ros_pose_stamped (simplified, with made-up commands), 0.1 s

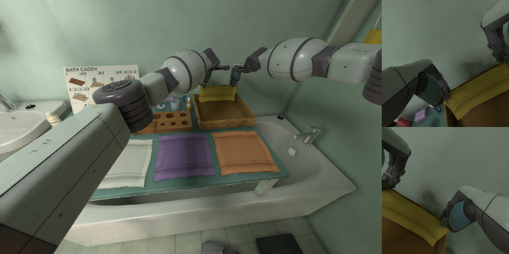R 1067 -368 154, 26 1 -97, 97 2 26, 0, tips 22 46 154, 29 64 155, 7 61 154. L 1065 -173 155, 26 1 -97, -97 -2 -26, 0, tips 21 -46 153, 28 -65 155, 6 -64 154. Base. Head -6 41. Camera 240 -8 526, 75 -7 -66, -10 -100 0
right_pose: {position: {x: 1.0667, y: -0.3683, z: 0.1541}, orientation: {x: 0.696, y: 0.707, z: 0.093, w: 0.089}}
right_gripper: {position: 0.0000}
right_thumb: {thumb_x: 0.0217, thumb_y: 0.0458, thumb_z: 0.1536}
right_index: {index_x: 0.0295, index_y: 0.0638, index_z: 0.1553}
right_middle: {middle_x: 0.0065, middle_y: 0.0613, middle_z: 0.1541}
left_pose: {position: {x: 1.0651, y: -0.1728, z: 0.1545}, orientation: {x: -0.707, y: 0.695, z: -0.089, w: 0.094}}
left_gripper: {position: 0.0000}
left_thumb: {thumb_x: 0.0211, thumb_y: -0.0459, thumb_z: 0.1527}
left_index: {index_x: 0.0280, index_y: -0.0653, index_z: 0.1547}
left_middle: {middle_x: 0.0060, middle_y: -0.0639, middle_z: 0.1540}
base: {forward: 0.0000, left: 0.0000, turn_left: 0.000}
head: {pan: -0.099, tilt: 0.722}

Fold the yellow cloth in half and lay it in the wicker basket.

right_pose: {position: {x: 1.0759, y: -0.3673, z: 0.1431}, orientation: {x: 0.695, y: 0.706, z: 0.094, w: 0.092}}
right_thumb: {thumb_x: 0.0256, thumb_y: 0.0812, thumb_z: 0.1384}
right_index: {index_x: 0.0285, index_y: 0.0383, index_z: 0.1432}
right_middle: {middle_x: 0.0066, middle_y: 0.0519, middle_z: 0.1483}
left_pose: {position: {x: 1.0752, y: -0.1729, z: 0.1425}, orientation: {x: -0.707, y: 0.695, z: -0.091, w: 0.095}}
left_thumb: {thumb_x: 0.0255, thumb_y: -0.0787, thumb_z: 0.1382}
left_index: {index_x: 0.0289, index_y: -0.0439, index_z: 0.1442}
left_middle: {middle_x: 0.0068, middle_y: -0.0542, middle_z: 0.1486}
base: {forward: -0.0001, left: -0.0001, turn_left: 0.000}
